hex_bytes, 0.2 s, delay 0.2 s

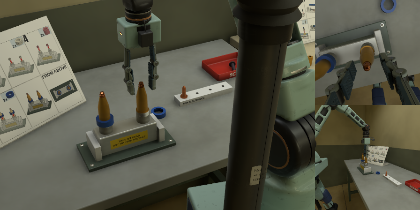R -55 581 976, 0 100 -1, 91 0 42, 48. Base. Camera 775, -1 55 83, 100 2 0

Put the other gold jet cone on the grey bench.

7FF8038B9800800800A70800800800
